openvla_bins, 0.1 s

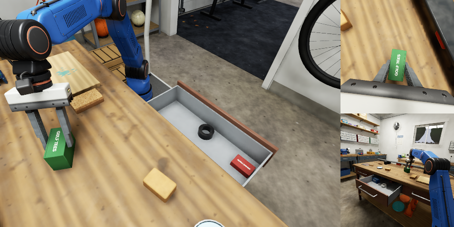R -316 84 548, 3 89 46, -98 12 -17, 48. Camera 691, 4 -68 -73

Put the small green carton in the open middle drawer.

128 124 125 128 128 128 77
